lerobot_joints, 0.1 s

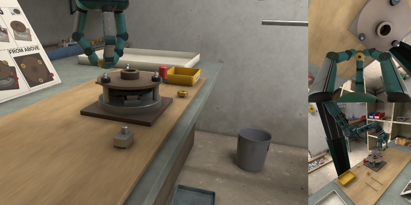R joints -49 21 92 -12 -74 -162, 411 342 145, 0 0 -100, -87 -49 0, 22, tips 0 -19 152, 16 9 152, -18 10 152. Torso joints 842. Base. Camera 21 681 237, 58 -74 -34, -78 -62 2
{"j1.pos": -48.7, "j2.pos": 20.5, "j3.pos": 91.8, "j4.pos": -12.5, "j5.pos": -74.2, "j6.pos": -161.7, "grip.pos": 15, "thumb_x.pos": 0.0, "thumb_y.pos": -18.9, "thumb_z.pos": 152.2, "index_x.pos": 16.0, "index_y.pos": 9.2, "index_z.pos": 152.4, "middle_x.pos": -17.6, "middle_y.pos": 10.2, "middle_z.pos": 152.3, "t1.pos": 842.4, "forward.pos": 0.0, "left.pos": 0.0, "turn_left.pos": 0.0}

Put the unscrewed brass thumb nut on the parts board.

{"j1.pos": -56.1, "j2.pos": 21.8, "j3.pos": 90.4, "j4.pos": -19.7, "j5.pos": -77.1, "j6.pos": -150.7, "grip.pos": 5, "thumb_x.pos": 0.0, "thumb_y.pos": -8.7, "thumb_z.pos": 147.6, "index_x.pos": 3.0, "index_y.pos": 1.3, "index_z.pos": 145.4, "middle_x.pos": -3.7, "middle_y.pos": 0.3, "middle_z.pos": 144.5, "t1.pos": 842.5, "forward.pos": 0.1, "left.pos": 0.0, "turn_left.pos": 0.0}
